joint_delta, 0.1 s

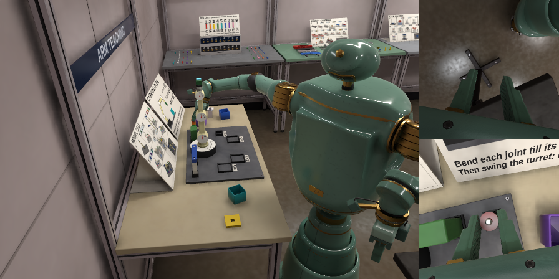R joints 108 120 -114 53 -86 61 -53, 97 -848 954, 38 -27 -88, -59 -81 -1, 24. L joints 113 75 -107 135 127 -106 15, 332 306 1049, -1 0 -100, -98 -21 1, 33. Torso joints 366. Base. Camera 1003 485 1727, -53 -69 -50, -78 62 -5

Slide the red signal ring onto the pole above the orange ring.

R507495490489503503493494 L501498500500502499503500 B500500500
